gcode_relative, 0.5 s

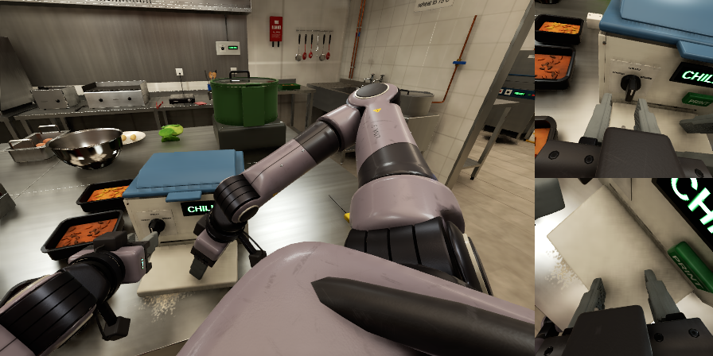R 370 -309 37, 44 4 -90, 9 -100 0, 56. L 472 -247 101, 51 -75 -42, -83 -56 -1, 34. Camera 99 -79 430, 41 -77 -49, -88 -47 0

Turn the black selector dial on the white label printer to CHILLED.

T1 G91 G1 X41.5 Y42.0 Z23.8 A0.1 B-2.4 C-7.8 S61.1
T2 G91 G1 X23.4 Y87.3 Z41.8 A-0.2 B0.0 C0.2 S84.6
